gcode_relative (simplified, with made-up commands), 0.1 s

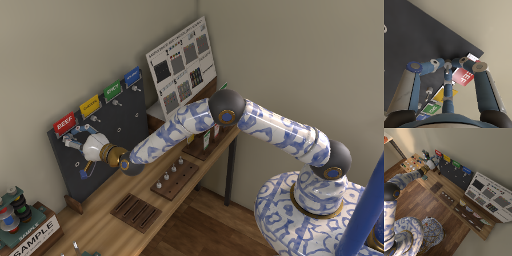R 800 259 321, 100 -3 -7, 7 0 100, 17, tips 0 -17 145, 14 9 145, -13 8 145. Base. Camera 38 791 1088, 39 -65 -65, -86 -51 0

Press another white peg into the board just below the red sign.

G91 G1 X-5.9 Y0.8 Z0.3 A0.0 B0.0 C0.0 S16.0
